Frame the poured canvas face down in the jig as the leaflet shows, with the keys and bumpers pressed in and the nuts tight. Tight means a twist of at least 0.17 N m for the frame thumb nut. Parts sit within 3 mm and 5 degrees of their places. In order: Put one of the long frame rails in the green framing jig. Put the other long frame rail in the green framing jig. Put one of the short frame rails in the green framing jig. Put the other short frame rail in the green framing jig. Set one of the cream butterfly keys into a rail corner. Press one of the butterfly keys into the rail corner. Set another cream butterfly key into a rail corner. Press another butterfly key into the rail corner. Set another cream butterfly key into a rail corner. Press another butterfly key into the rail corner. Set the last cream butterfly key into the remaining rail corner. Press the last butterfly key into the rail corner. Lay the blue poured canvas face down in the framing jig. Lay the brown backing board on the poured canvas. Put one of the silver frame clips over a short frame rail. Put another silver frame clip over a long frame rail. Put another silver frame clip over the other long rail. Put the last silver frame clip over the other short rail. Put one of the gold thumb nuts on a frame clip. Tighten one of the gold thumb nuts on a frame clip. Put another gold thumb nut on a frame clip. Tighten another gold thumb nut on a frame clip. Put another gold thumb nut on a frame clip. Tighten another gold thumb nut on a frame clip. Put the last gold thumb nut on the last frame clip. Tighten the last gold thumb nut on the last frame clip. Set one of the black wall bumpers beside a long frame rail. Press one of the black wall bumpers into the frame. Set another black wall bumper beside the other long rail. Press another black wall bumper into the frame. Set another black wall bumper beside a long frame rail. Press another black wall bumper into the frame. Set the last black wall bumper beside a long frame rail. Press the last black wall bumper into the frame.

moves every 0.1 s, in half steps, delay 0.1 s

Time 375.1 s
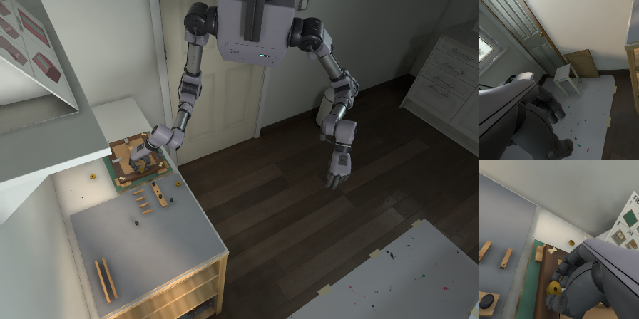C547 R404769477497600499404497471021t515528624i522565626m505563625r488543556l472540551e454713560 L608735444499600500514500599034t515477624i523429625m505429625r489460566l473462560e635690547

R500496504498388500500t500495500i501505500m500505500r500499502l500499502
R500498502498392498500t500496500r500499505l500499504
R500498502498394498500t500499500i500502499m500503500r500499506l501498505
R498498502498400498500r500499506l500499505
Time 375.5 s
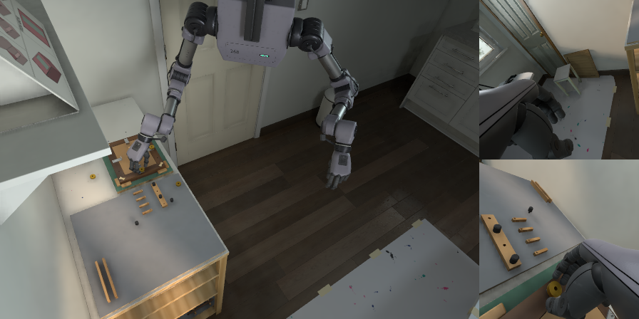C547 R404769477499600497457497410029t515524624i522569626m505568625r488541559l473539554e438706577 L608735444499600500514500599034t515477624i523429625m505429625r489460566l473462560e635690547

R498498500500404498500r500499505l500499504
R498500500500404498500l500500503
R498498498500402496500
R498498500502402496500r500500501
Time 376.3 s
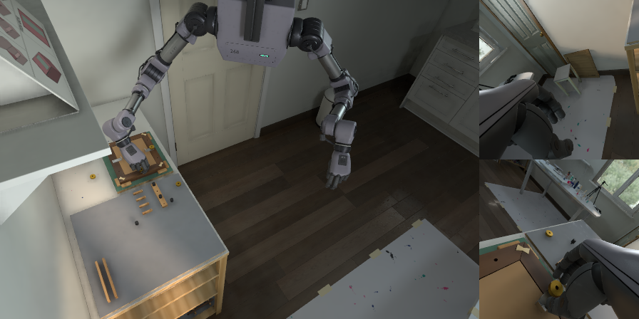C547 R403769478503600498586497449029t515525624i522569625m505569625r489540566l473538559e411694560 L607735444499600500514500599034t515477624i523429625m505429625r489460566l473462560e635690547

R502500498502400498500
R504498498502438498500t500505500i500496500m500496500
R502498500504476500500t500504500i500496500m500501500
Rt500499500i500496500
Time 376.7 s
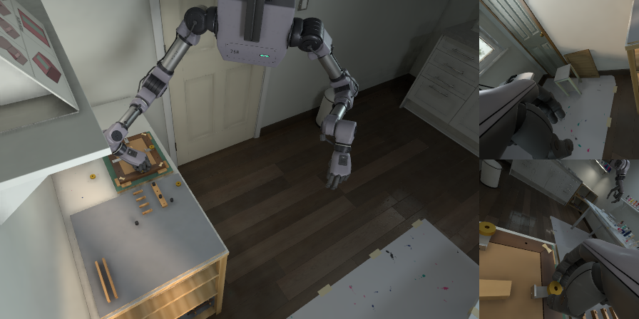C547 R403769477504600500600496503020t515530625i522565625m505565625r489540566l473538559e416697538 L608735444499600500514500599034t515477624i523429625m505429625r489460566l473462560e635690547

R502500500502500500500i500496500m500501500
R502500500500510500500t501505499i500499500m500498500
R500502500500548500500t501508498i500499499m500497499r500500498l500500498
R502502500500584500500r500500497
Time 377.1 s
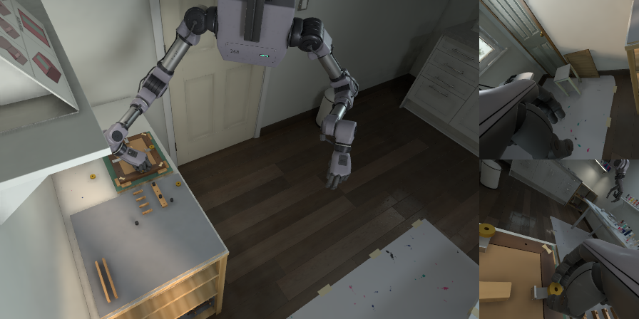C547 R403769477503600501600497497020t515529625i522563626m505565625r489540566l473538559e417697537 L608735444499600500514500599034t515477624i523429625m505429625r489460566l473462560e635690547

R502502502498600500500i500497499m500498500r500500497l500500497
R504500502498602500500t501507498i500496499m500497499r500500497
R504500502498604500500t501508498i500495499r500500497l500500498
R502502500498604500500t502509498m500496499r500500497l500500498
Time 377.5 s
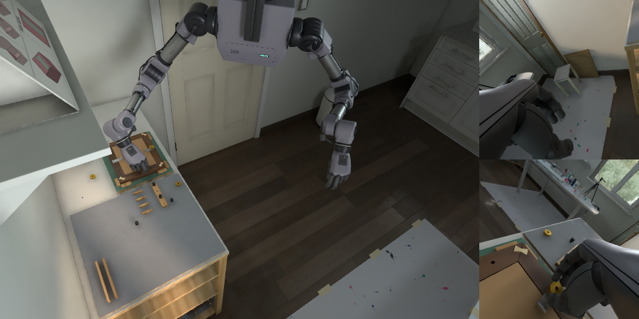C547 R403770477502600499572498431018t514531624i522563625m505565625r489540562l473538556e411694560 L607735444499600500514500599034t515477624i523429625m505429625r489460566l473462560e635690547

R502502500496602500500t502510498i500495499r500501497l500500498
R504502500496598500500t502511497i500494498m500495498r500501497l500501498
R504502500496598500500l500501498
R502502498498598500500r500501498l500501498
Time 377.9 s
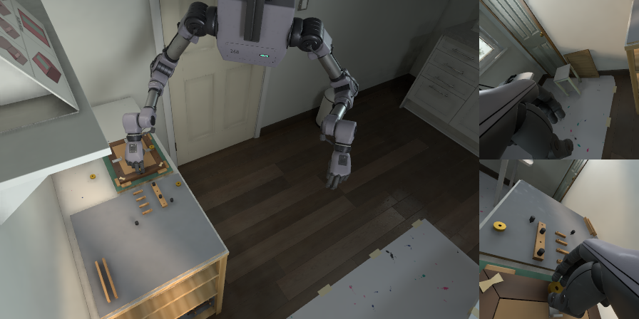C547 R404770477501600497506497400017t514532624i522563625m505564625r488541558l473538553e419697576 L608735444499600500514500599034t515477624i523429625m505429625r489460566l473462560e635690547

R502502498498600502500
R502502496500602502500
R502502496500604502500m500496499r500501499l500501499
R500502498500604504500
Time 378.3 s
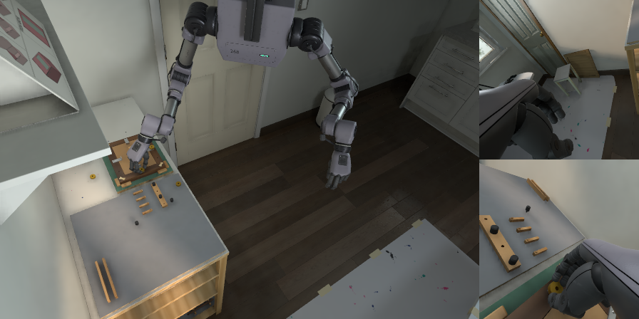C547 R404770477500600497436497423017t514531624i522563625m505564624r488542556l473539552e439707576 L608735444499600500514500599034t515477624i523429625m505429625r489460566l473462560e635690547

R500502498502602504500
R500502498502604502500
R498502498502604502500
R498500500502596502500t504509498i500496499
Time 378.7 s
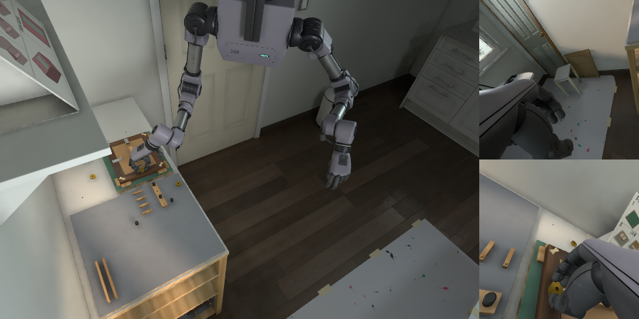C547 R404770476497600498401497488017t512531624i522562625m505564625r488543556l472540551e453713561 L608735444499600500514501599034t515477624i523429625m505429625r489460566l473462560e635690547

R500498502502526502500t502504500i500499500m500499500
R502498500502446502500t502500500i500501500m500501500
R500498502502406500500t502500500m500502500
R500496502500396500500t501499500
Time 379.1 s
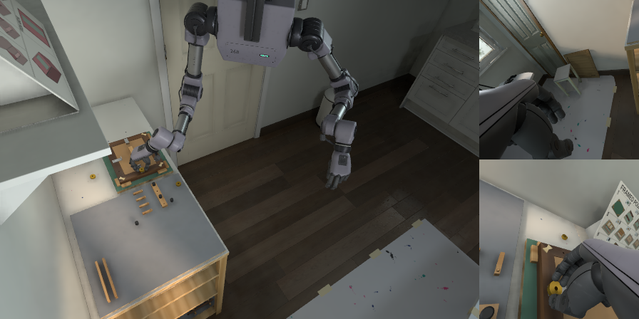C547 R404769477496600499401496487019t513530624i522565625m505564625r488543556l472540551e455713556 L608735444499600500514500599034t515477624i523429625m505429625r489460566l473462560e635690547

R500498502498394500500t500499500i500500499m500502500
R500502504498394500500t500497500i500503500m500503500
R498502502500394498500t499496499
R498502500500398498500m500501500
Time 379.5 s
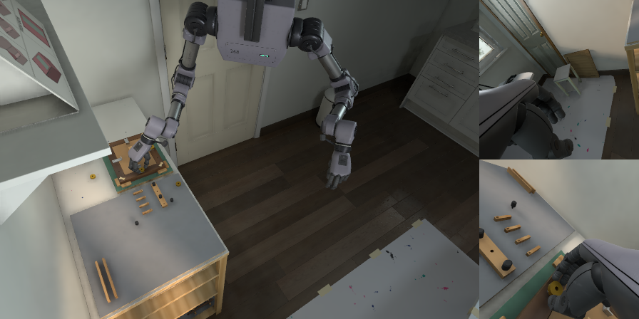C547 R404769477498600497439497421024t513528624i522566625m505567625r488543556l472540551e444709574 L608735444499600500514500599034t515477624i523429625m505429625r489460566l473462560e635690547

R498504500498434498500t501498500r500499503l500499502
R500508500498474498500i500501500m500501500r500497506l500499504
R502508502t502499501i500502501r500497507l500499504
Rr500499506l500499505
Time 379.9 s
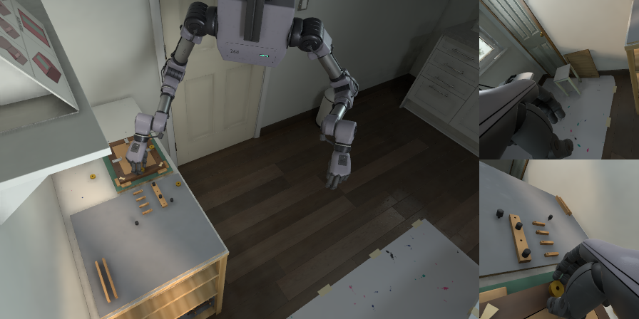C547 R404771477500600496474496404028t514525624i522567625m505568625r489541560l473539554e431703578 L608735444499600500514500599034t515477624i523429625m505429625r489460566l473462560e635690547

R498502500500500500500r500500504l500499504
Rl500499503
R502500500r500500502l500500502
Rr500500501
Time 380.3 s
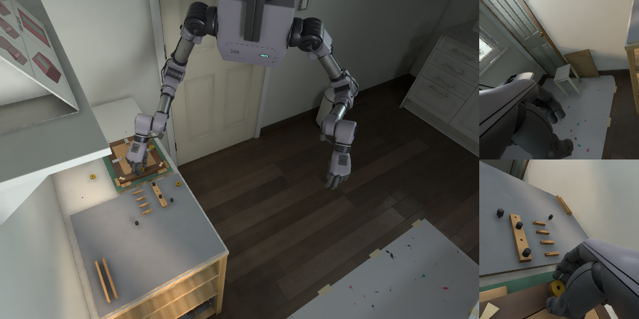C547 R404771477500600496474496404029t514525625i522569626m505569625r489540565l473538558e431703578 L608735444499600500514500599034t515477624i523429625m505429625r489460566l473462560e635690547

R500500498500498502500
Rt501503500i500497500
Rt501506500i499494500m500496501
Rt500506500i499494500
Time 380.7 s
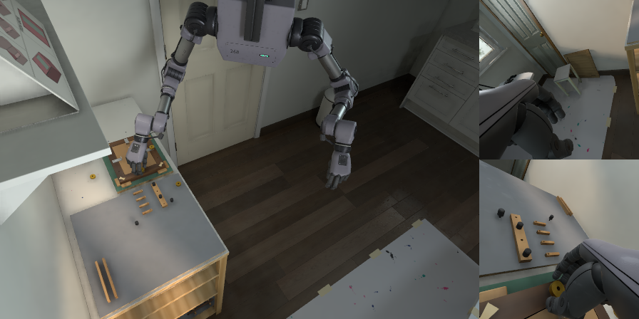C547 R404771477499600496475496403027t515526625i522567626m505569625r489540566l473538559e432703578 L608735444499600500514500599034t515477624i523429625m505429625r489460566l473462560e635690547

Rt500505500i499493500m500495500
Rt500500499i499493500m500494500
Ri500498499m500494499
Rt500507498i500495498m500498499
Rt502522494i499490496m500494496r500500498l500500498
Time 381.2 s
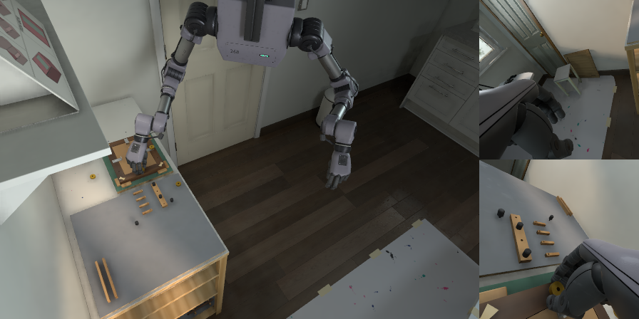C547 R404771477499600496475496403019t515527624i522561626m505562626r489540566l473538559e432703578 L608735444499600500514500599034t515477624i523429625m505429625r489460566l473462560e635690547

Rt503528490i499486495m500491495r500500497
R500500500500510500500t503526491r500500497l500500497
R498500500500520500500m500490495r500500497
R498500500500526500500r500500497l500500498
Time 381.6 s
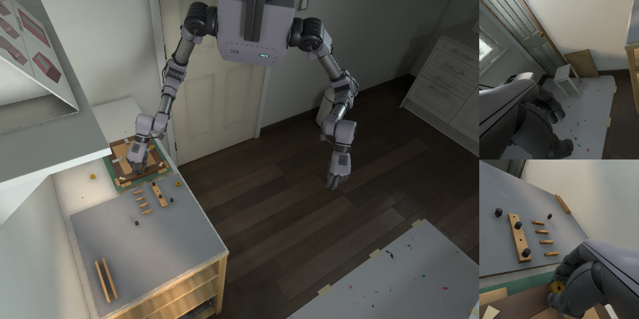C547 R404771477499600496470496405015t515531624i522560625m505562625r489540563l473538557e432704578 L608735444499600500514500599034t515477624i523429625m505429625r489460566l473462560e635690547

R498500500500526500500r500500497l500500498
R498500500500524500500t505527490i499485495m500487495r500500497l500500498
R498500500500526500500t506531488i499484494m500485494r500501497l500501498
R498500500500526502500t507534485i499483493m500484492l500501498
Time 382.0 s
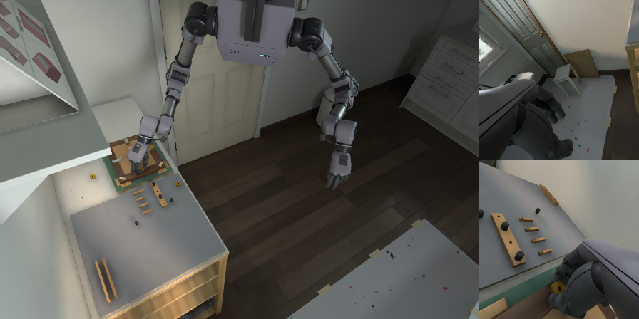C547 R404771477499600497453496412015t512531624i521559625m505563625r489540559l473538554e437706577 L608735444499600500514500599034t515477624i523429625m505429625r489460566l473462560e635690547

R498502500500526502500t508534485r500501498l500501498
R498500500500526500500t509534485m500483492r500501498l500501498
R498500500500526500500t510534485r500501499
R498502500500526500500
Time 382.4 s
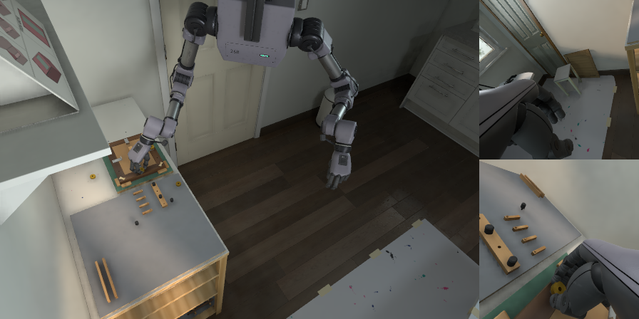C547 R404771476498600497437496423015t511531624i521558625m505563625r488542556l472539552e442708575 L608735444499600500514500599034t515477624i523429625m505429625r489460566l473462560e635690547

R498502502500526500500
R498500502502526500500
R498500502502526502500t511534485r500501500l500501500
R498502502500518502500
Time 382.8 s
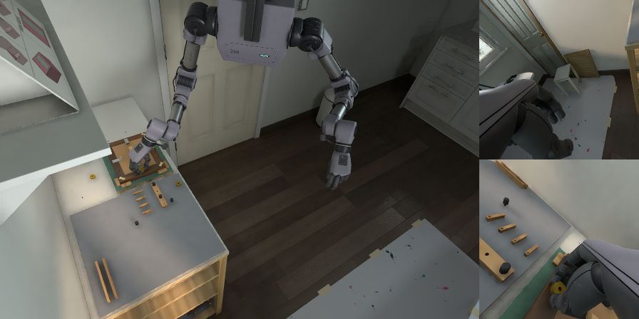C547 R404771476498600497423496436015t511531624i521558625m505563625r488542556l472540551e446710572 L608735444499600500514500599034t515477624i523429625m505429625r489460566l473462560e635690547

hold
Rt513534485
hold
Rt511528489i499487495m500486494
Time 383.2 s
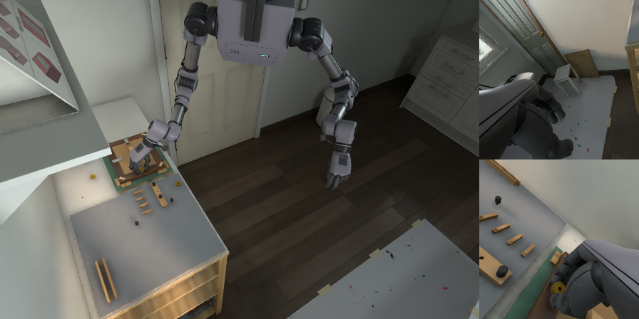C547 R404771476497600497420496440015t512531624i521558625m505563625r488543556l472540551e448711570 L608735444499600500514500599034t515477624i523429625m505429625r489460566l473462560e635690547

R498500502t503511497i500495498m500495498
Rt498500500i500501500m500501500
Rt498500500
Rt499500500i500501500
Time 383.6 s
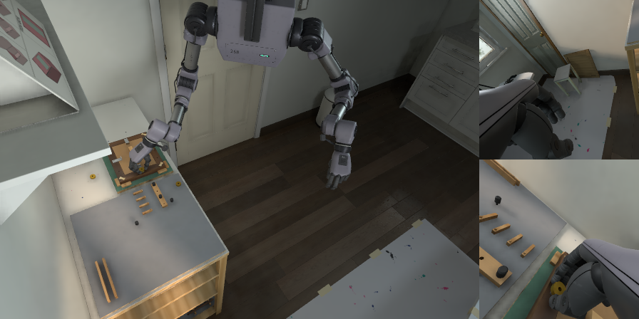C547 R404771476497600497420496440018t511529624i522559625m505565625r488543556l472540551e448711570 L608735444499600500514500599034t515477624i523429625m505429625r489460566l473462560e635690547

Rt500500499m500501500
Rt500498500i500502500m500502500
Rt501495500i501508500m500506500r500499502l500499502
Rt503493500i501511500m500506500r500498506l501498505
Rt505494500m500503500r500497507l501498506
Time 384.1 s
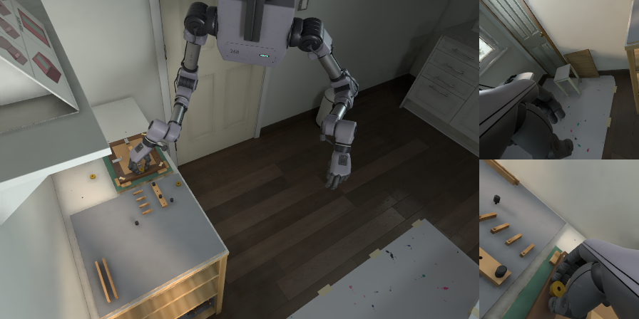C547 R404771477497600497420496440027t511526624i522566625m505569625r488542557l472540552e448711570 L607735444499600500514500599034t515477624i523429625m505429625r489460566l473462560e635690547

Rt505496500i500503500r500498506l500499505
Ri500499500m500499500r500499504l500499503
Rm500499500
Rt501500500l500500501
R500498500t501501500r500500501
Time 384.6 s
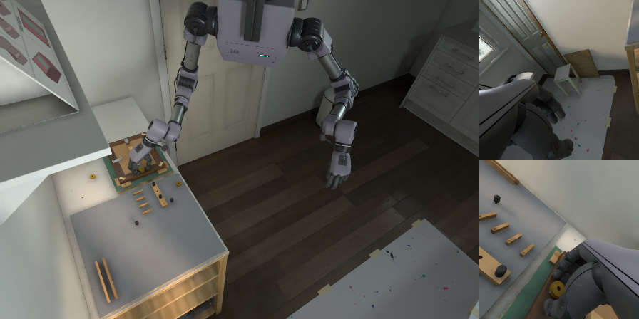C547 R404771477497600497420496440034t516521624i523570625m505570625r489540565l473538559e448710570 L608735444499600500514500599034t515477624i523429625m505429625r489460566l473462560e635690547

R500494500t500501500
R498486500t499502500
R492472501t498502500
R480460500t499500500i500502500m500502500
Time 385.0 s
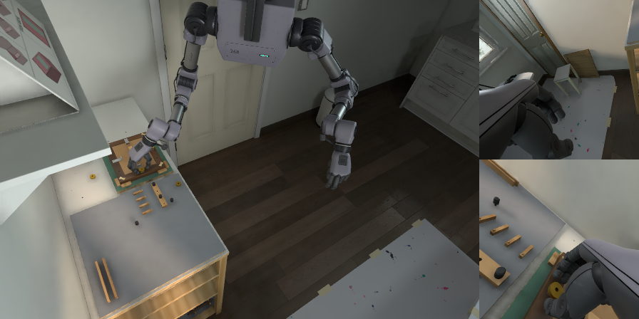C547 R404769477497600497420496440032t516523624i523570625m505570625r489540566l473538559e447710571 L608735444499600500514500599034t515477624i523429625m505429625r489460566l473462560e635690547

R454458499500502500500t499499500
R427466497500504498500
R409480497500504498500
R403494498502504500500
